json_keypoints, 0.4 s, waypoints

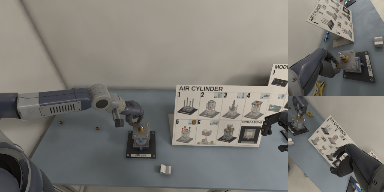R 402 -293 290, 0 0 -100, 87 50 0, 34, tips 15 22 125, 23 71 125, 6 71 125, -10 41 66, -21 39 60. L 454 154 128, 0 1 -100, -67 74 0, 0, tips 15 -36 124, 17 -58 125, 6 -44 68, -9 -40 60, -21 -39 54. Base. Head 15 45. Camera 112 20 668, 68 18 -71, 26 -97 0
{"right": {"points": [403.0, -292.9, 410.0, 379.0, -306.5, 290.1, 426.0, -279.4, 289.8], "thumb": [15.0, 22.0, 124.6], "index": [23.4, 71.1, 125.4], "middle": [6.0, 71.3, 124.9], "ring": [-9.7, 40.6, 66.2], "little": [-21.5, 38.9, 59.8]}, "left": {"points": [454.3, 153.6, 247.8, 447.6, 161.9, 127.9, 461.1, 146.9, 127.8], "thumb": [15.0, -35.8, 124.0], "index": [16.6, -58.2, 125.3], "middle": [6.3, -43.7, 68.4], "ring": [-9.4, -39.8, 60.4], "little": [-21.0, -39.4, 54.3]}, "base": [0.0, 0.0, 0.000], "head": [0.263, 0.787]}

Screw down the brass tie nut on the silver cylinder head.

{"right": {"points": [402.9, -293.0, 409.8, 378.9, -306.6, 289.9, 425.8, -279.6, 289.7], "thumb": [15.2, 22.0, 124.6], "index": [24.3, 71.1, 125.3], "ring": [-9.8, 40.7, 65.5], "little": [-21.3, 38.9, 59.8]}, "left": {"points": [454.7, 153.7, 248.1, 452.4, 163.9, 128.1, 456.7, 143.8, 128.1], "thumb": [16.1, -47.8, 120.0], "index": [17.6, -46.4, 121.4], "middle": [6.4, -43.8, 63.5], "ring": [-10.4, -40.9, 57.4], "little": [-21.0, -40.4, 52.3]}, "base": [0.0, 0.2, 0.000], "head": [0.263, 0.784]}
